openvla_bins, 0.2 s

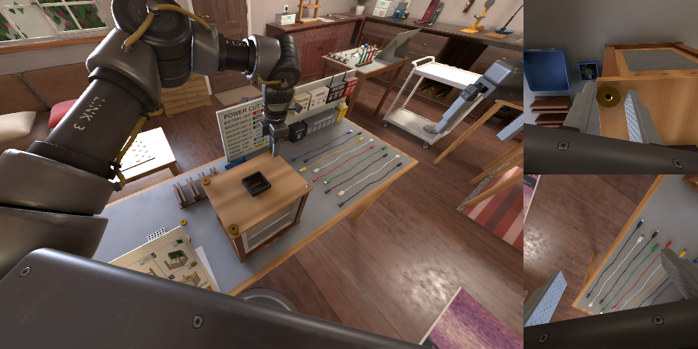R 449 -94 369, 0 64 77, -98 -16 13, 110. L 41 -90 617, 0 64 77, 31 73 -61, 35. Base. Head 12 50. Camera 1455, 0 -64 -77

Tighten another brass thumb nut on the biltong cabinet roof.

128 128 128 128 128 128 255 127 128 128 128 74 63 81 128 128 128 128 128
